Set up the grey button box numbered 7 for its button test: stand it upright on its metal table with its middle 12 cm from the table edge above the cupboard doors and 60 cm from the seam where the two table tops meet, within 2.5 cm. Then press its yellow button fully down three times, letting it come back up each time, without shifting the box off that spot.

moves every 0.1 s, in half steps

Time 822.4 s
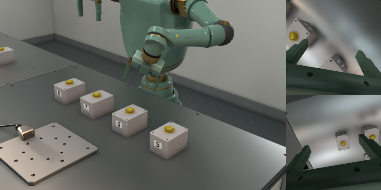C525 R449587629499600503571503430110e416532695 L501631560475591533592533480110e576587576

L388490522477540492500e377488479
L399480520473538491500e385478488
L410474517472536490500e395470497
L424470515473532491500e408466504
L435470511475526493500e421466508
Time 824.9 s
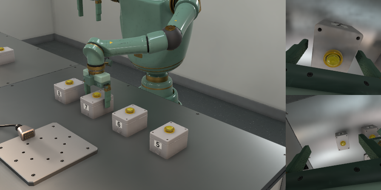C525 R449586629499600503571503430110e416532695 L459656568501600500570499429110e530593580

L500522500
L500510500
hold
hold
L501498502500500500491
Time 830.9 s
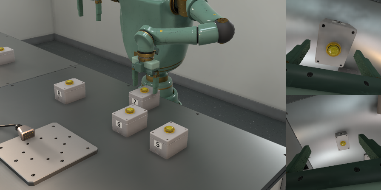C525 R449586629499600503571503430110e416532695 L507644581501600500570499429101e579584577

L499458502
L500470500
L500478500
L502486501
L500492500
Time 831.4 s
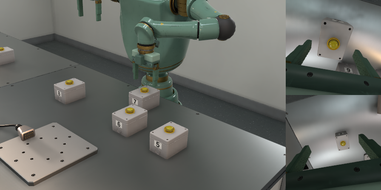C525 R449586629499600503571503430110e416532695 L507638581501600500570499429092e580581576

L500494500500500500491
hold
L500500500500500500491
hold
L501500502500500500491
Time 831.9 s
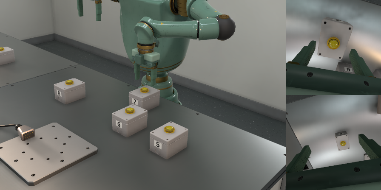C525 R449586629499600503571503430110e416532695 L507638581501600500570499429068e579581576

L501498502
L500498500500500500491
L500498500
L500500500500500500491
hold
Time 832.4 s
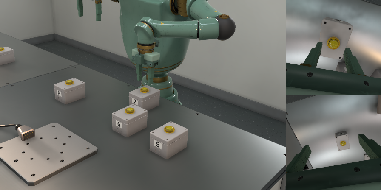C525 R449586629499600503571503430110e416532695 L507638581501600500570500429050e579581576

L501498502500500500491
L501498502
L500498500500500500491
L500500500
L500500500498500499491
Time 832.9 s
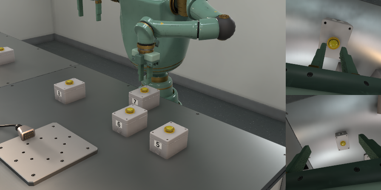C525 R449586629499600503571503430110e416532695 L507638581501600500570499429023e579581576

hold
L499498502500500500491
hold
L502498501500500500494
hold
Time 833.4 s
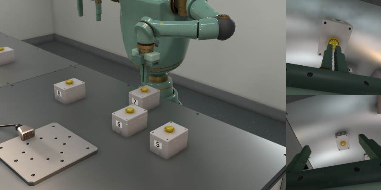C525 R449586629499600503571503430110e416532695 L507638581501600500570499429007e579581576

L500500500500500500497
hold
hold
L502504501
L502510499
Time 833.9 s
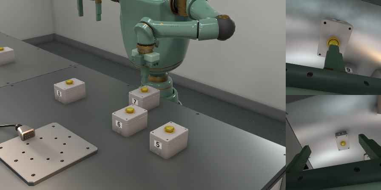C525 R449586629499600503571503430110e416532695 L507639581501600500570499429000e579581576

L501516498
L498518499
L500516500
L502512501
hold
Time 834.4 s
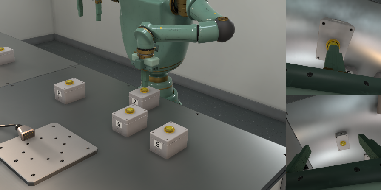C525 R449586629499600503571503430110e416532695 L507642580501600500570499429000e579583576

L499500502
hold
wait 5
L501502502
L501508502
L502510501
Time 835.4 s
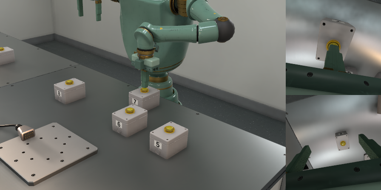C525 R449586629499600503571503430110e416532695 L507643581501600500570499429000e579583577

L502512501
L500510500
L500510500
L500510500
L500514500
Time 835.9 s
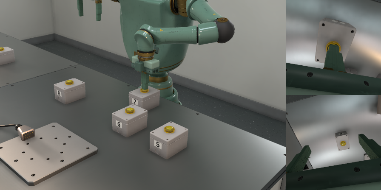C525 R449586629499600503571502430110e416532695 L507645581501600500570499429000e579584577

hold
hold
L500518500
L500520500
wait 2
L500512500
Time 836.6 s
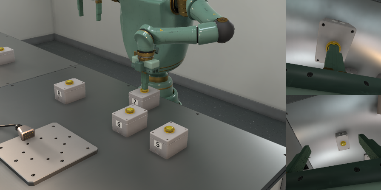C525 R449586630499600503571502430110e416532695 L507645581501600500570499429000e579584577

L500502500
L500494500
L499486502
L499482502
L499486502
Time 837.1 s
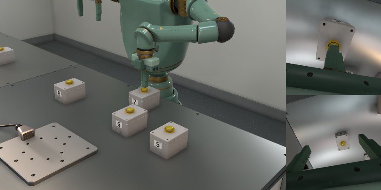C525 R449586629499600503571503430110e416532695 L506643581501600500570499429000e579583576

L500492500
hold
hold
hold
L500506500
L500512500
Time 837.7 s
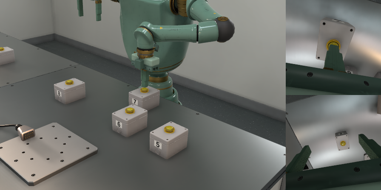C525 R449586629499600503571503430110e416532695 L506643581501600500570499429000e579583576

L499514502
L501512502
L502512501
L502512501
L502512501
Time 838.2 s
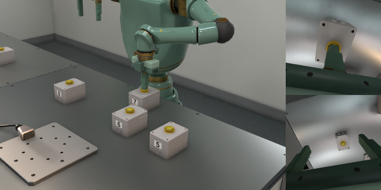C525 R449586629499600503571502430110e416532695 L506645581501600500570499429000e579584577

L502514501
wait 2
L502508501
L502500501
L502494501
L502486501
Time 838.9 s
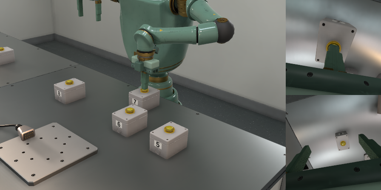C525 R449587629499600503571503430110e416532695 L506645581501600500570499429000e579584577

L502484501
L500486500
hold
hold
hold
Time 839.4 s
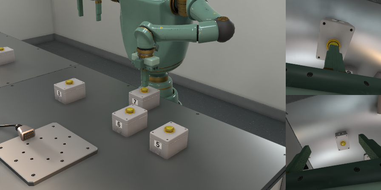C525 R449586629499600503571503430110e416532695 L506642581501600500570499429000e579583576

L500504500
L502510501
L501514502
L499512502
L500510500
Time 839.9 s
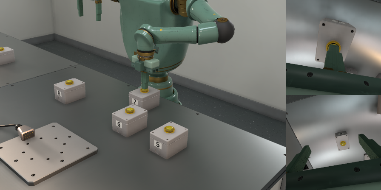C525 R449586629499600503571503430110e416532695 L507645581501600500570499429000e579584577

L500512500
L500510500
L500512500
L502514501
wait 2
L502506501
L502498501
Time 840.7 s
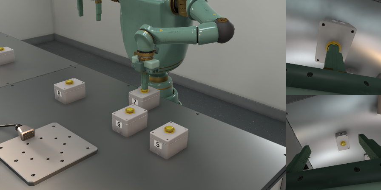C525 R449586629499600503571503430110e416532695 L506645581501600500570499429000e579584577

L502480501
L502462501
L502448499
L505442497500500500540
R500500500 L508436494500500500540
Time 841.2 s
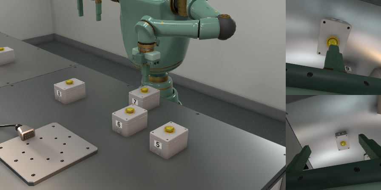C525 R449586629499600503571503430110e417532695 L507637580501600500570499429000e580580576

L513434491500500500540
L520434487500500500540
L525438484501500498540
L528442481501500498537
L530448479
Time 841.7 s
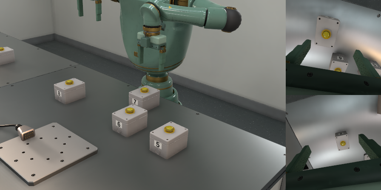C525 R449586629499600503571503430110e417532695 L513618576501600500570499429110e585573578

L530458481
L527466485
L522478489
L514486493
L507494496
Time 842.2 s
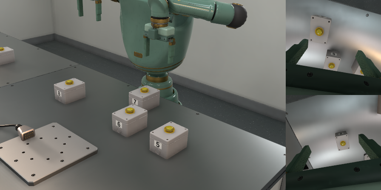C525 R449586629499600503571503430110e417532695 L519610573501600500570499429110e590570580

hold
hold
L499500502
hold
hold
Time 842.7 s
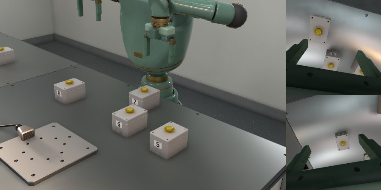C525 R449586629499600503571503430110e417532695 L519610572501600500570499429110e590570580

hold
hold
hold
hold
hold
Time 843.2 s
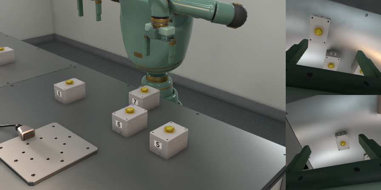C525 R449586629499600503571503430110e417532695 L519610572501600500570499429110e590570580

done
